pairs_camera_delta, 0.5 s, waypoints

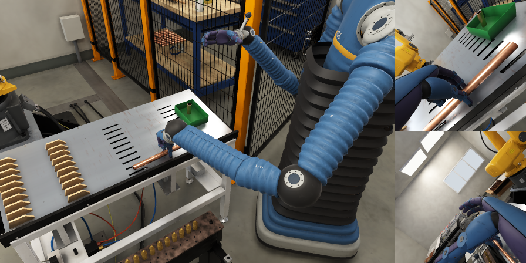R 104 -365 1203, -10 48 -87, -99 -10 7, 116, tips 15 -27 139, 23 111 142, 6 111 142, -11 111 137. L -124 90 1311, -4 74 67, 53 59 -61, 19, tips 15 -25 145, 24 -60 142, 6 -59 143, -9 -36 57. Camera 1151, 0 -79 -62

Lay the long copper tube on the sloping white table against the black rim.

R: position x=+0 y=+0 z=+0 rotation rx=-0.1 ry=-0.1 rz=+0.1 | L: position x=-1 y=+8 z=+8 rotation rx=+0.1 ry=-0.1 rz=+0.0 grip=-15 thumb thumb_x=+1 thumb_y=-14 thumb_z=-1 index index_x=-2 index_y=+9 index_z=-3 middle middle_x=-1 middle_y=+10 middle_z=-4 ring ring_x=+0 ring_y=+0 ring_z=+0
